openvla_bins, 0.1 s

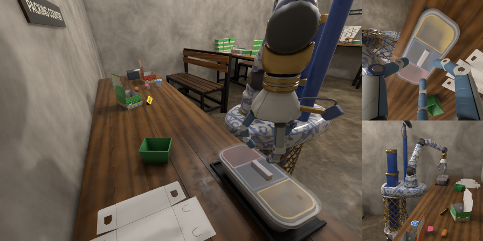R 206 65 389, 10 87 49, -93 26 -27, 56, tips 0 -41 146, 29 18 147, -28 17 146. Base. Camera 422, -6 -86 -50

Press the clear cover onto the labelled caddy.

132 117 124 128 128 128 109 128 129 128 128 128 128 128 128 128 128 128 128
